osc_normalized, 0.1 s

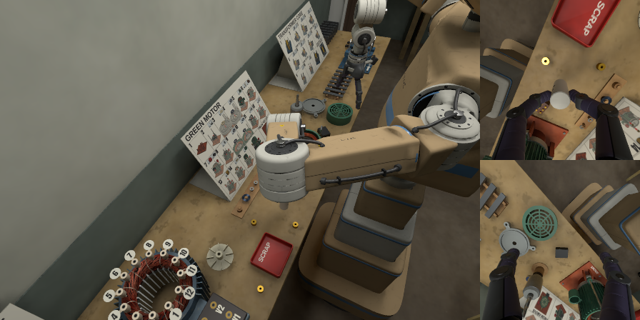R 255 -203 180, 0 -1 -100, -69 72 -1, 126, tips 0 -75 146, 0 74 147. L 309 291 100, 0 1 -100, 86 50 0, 24, tips 0 21 146, 0 -20 147. Base. Camera 145 753 862, 37 -54 -76, -87 -48 -9

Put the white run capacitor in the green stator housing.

[0.000, 0.000, 0.000, 0.000, 0.000, 0.000, -1.00, 0.000, 0.000, 0.000, 0.000, 0.000, 0.000, 0.015, -0.055, 0.085, 0.000, 0.000, 0.000, 0.86, 0.000, 0.000, 0.000, 0.000, 0.000, 0.000, 0.000, 0.000, 0.000]
